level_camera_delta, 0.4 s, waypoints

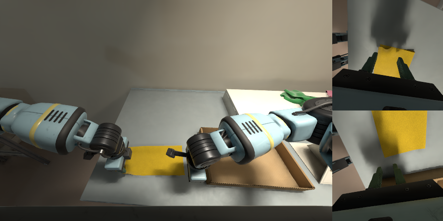R 98 506 160, 0 100 8, 1 -8 100, 30. L -175 511 190, -1 100 4, 0 -4 100, 55. Base. Head 0 46. Camera 573, 0 72 70, 100 0 0

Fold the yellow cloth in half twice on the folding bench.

R505484499491500500500 L496490496495500500500 B500500500
